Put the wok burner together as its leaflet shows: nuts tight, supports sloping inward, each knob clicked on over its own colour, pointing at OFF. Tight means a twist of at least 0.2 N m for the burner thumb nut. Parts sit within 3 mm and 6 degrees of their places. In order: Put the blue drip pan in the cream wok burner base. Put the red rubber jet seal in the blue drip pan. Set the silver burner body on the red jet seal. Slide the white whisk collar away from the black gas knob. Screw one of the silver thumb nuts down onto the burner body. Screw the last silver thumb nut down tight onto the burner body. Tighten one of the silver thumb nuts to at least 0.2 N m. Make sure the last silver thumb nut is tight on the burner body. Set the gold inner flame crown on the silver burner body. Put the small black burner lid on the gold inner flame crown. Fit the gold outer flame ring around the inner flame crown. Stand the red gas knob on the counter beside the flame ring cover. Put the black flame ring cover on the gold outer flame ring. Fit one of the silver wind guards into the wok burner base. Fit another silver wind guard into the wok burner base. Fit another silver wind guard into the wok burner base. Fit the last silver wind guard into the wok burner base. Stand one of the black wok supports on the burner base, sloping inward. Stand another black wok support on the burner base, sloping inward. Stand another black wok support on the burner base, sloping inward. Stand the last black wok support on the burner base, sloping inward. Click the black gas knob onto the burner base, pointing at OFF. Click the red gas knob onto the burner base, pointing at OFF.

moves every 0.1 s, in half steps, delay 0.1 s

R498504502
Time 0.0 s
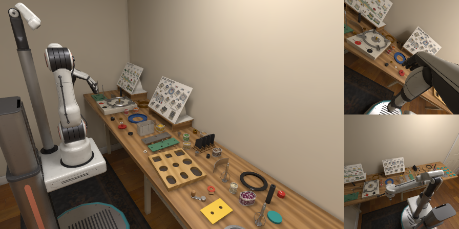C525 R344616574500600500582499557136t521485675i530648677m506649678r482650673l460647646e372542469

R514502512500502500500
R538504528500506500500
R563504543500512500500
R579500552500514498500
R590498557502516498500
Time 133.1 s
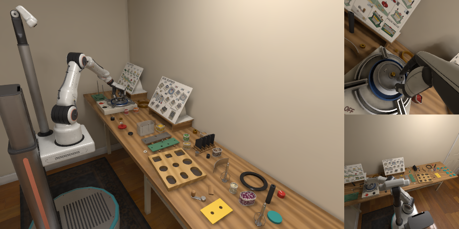C525 R379666681501600501582499557015t522543676i521598680m509562606r486557594l470556585e347561564

R514504487i500489497
R525506512i501489497
R513506526i500493498
R493500526
R487482517i499500501
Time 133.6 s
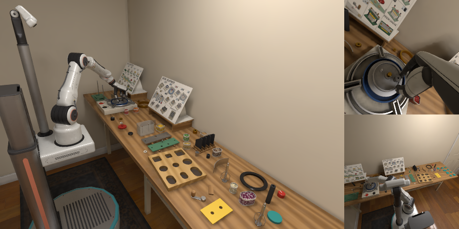C525 R383667681501600499582500557014t516538677i522586676m509562606r486557594l470556585e349561564

R492464510t508506500i499501501
R496468503t507506499
Rt501501500i499501500
R499500496i499503500
hold
R500496498t499498500i499504500
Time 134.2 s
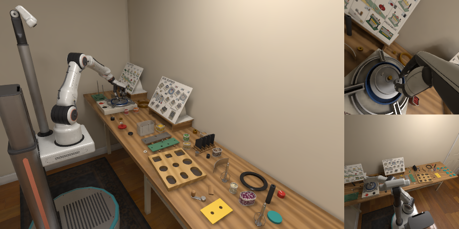C525 R381662683501600500582500557011t522543677i522588678m509562606r486557594l470556585e348561564

R501474496t500492500i500509501
R506450491500502500500t500488500i500513501
R527446469500508500500i500510500
R549458444500514500500
R565478425500518500500
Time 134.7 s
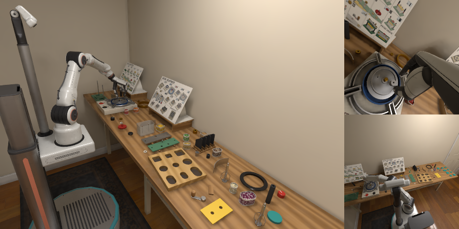C525 R384653681501600500584499554028t522532677i522601678m509562606r486557594l470556585e348558560

R572492417500518500500
R574504415498520500500
R572504417498520500500
R574504417498520500500
R574502417500520498500
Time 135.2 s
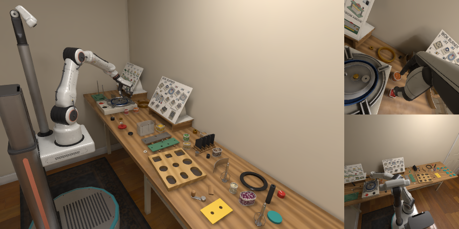C525 R402651660500600500592500539030t522531677i522602678m509562606r486557594l470556585e352551547

R572502419498520498500
R572502417498520498500
R572502417498520498500
R568500418498520498500
R570498418498520498500
